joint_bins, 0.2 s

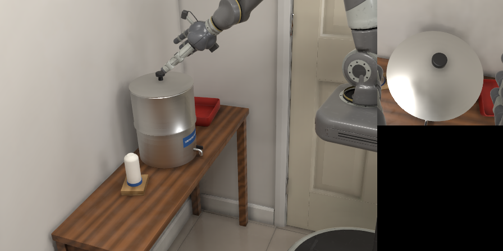R joints 8 8 18 124 24 -5 60, 682 98 1067, 78 13 -62, 23 -97 9, 152, tips 0 -92 176, 30 90 178, 0 90 178, -30 90 178. Torso joints 705. Base. Camera -245 1401 1640, 50 -73 -47, -84 -53 -7

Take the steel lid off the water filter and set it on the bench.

107 134 108 125 116 124 154 255 128 128 128 128 128 128 128 128 128 128 128 128 128 128 128 128
